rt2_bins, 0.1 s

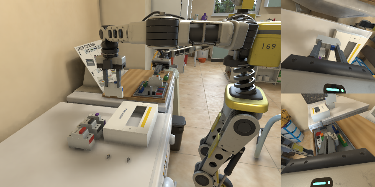R 440 -92 951, 3 93 -36, 100 -3 1, 3. L 507 300 1000, 0 -1 -100, -99 -16 0, 44. Base. Camera 100 948 1277, 36 -85 -39, -92 -39 -1

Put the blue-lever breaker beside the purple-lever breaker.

0 128 128 128 128 128 128 240 131 143 124 128 128 128 175 128 128 128
